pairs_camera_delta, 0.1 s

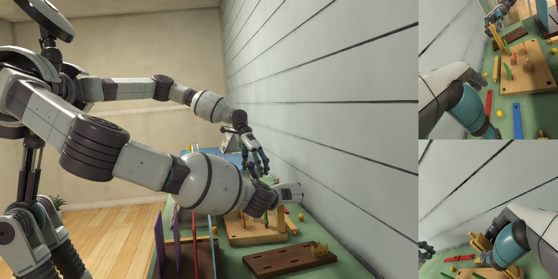R 240 186 1123, 0 26 97, 100 -8 2, 19, tips 22 36 153, 29 75 155, 6 76 154. L 200 135 1513, 9 99 11, -47 -6 88, 119, tips 21 14 152, 30 -130 154, 6 -130 154. Base. Camera 1252, -9 -99 -11

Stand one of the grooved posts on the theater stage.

R: position x=+0 y=+4 z=+0 rotation rx=+0.0 ry=+0.0 rz=+0.0 grip=-15 thumb thumb_x=+3 thumb_y=+18 thumb_z=-5 index index_x=+0 index_y=-13 index_z=-4 middle middle_x=+0 middle_y=-6 middle_z=-2 | L: position x=+0 y=+0 z=+0 thumb thumb_x=+0 thumb_y=+0 thumb_z=+0 index index_x=+0 index_y=+0 index_z=+0 middle middle_x=+0 middle_y=+0 middle_z=+0 | base forward=+0 left=+0 turn_left=+0.0
